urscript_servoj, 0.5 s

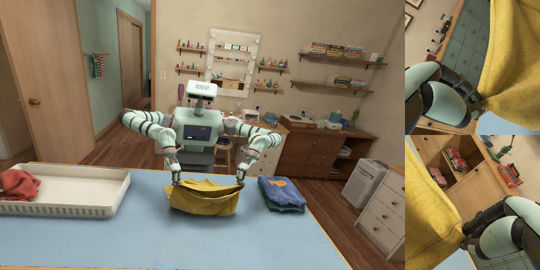R joints 113 63 -85 96 89 -61 62, 647 -121 1003, 18 0 -98, 91 38 17, 0, tips 12 37 103, 21 46 106, 4 41 104. L joints 88 71 -54 100 102 -66 22, 621 179 1004, 23 0 -97, -69 71 -16, 0, tips 14 -38 101, 17 -50 104, 4 -49 104. Torso joints 156. Base. Camera 1271 -110 1514, -91 12 -41, 8 99 11
servoj([1.9697, 1.1006, -1.4910, 1.6831, 1.5543, -1.0649, 1.0857]) # right
rq_move(255) # right
set_thumb([0.012, 0.037, 0.103]) # right
set_index([0.021, 0.046, 0.106]) # right
set_middle([0.004, 0.041, 0.104]) # right
servoj([1.5420, 1.2381, -0.9477, 1.7395, 1.7748, -1.1527, 0.3862]) # left
rq_move(255) # left
set_thumb([0.014, -0.038, 0.101]) # left
set_index([0.017, -0.050, 0.104]) # left
set_middle([0.004, -0.049, 0.104]) # left
set_torso([0.156])
set_base([0.000, 0.000, 0.0000])

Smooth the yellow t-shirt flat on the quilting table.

servoj([2.0733, 1.2228, -1.4526, 1.7962, 1.7150, -1.1876, 1.0896]) # right
rq_move(253) # right
set_thumb([0.014, 0.049, 0.098]) # right
set_index([0.017, 0.034, 0.101]) # right
set_middle([0.004, 0.039, 0.102]) # right
servoj([1.6713, 1.2665, -0.9457, 1.7903, 1.8162, -1.2712, 0.5804]) # left
set_thumb([0.015, -0.048, 0.097]) # left
set_index([0.017, -0.041, 0.101]) # left
set_middle([0.004, -0.044, 0.102]) # left
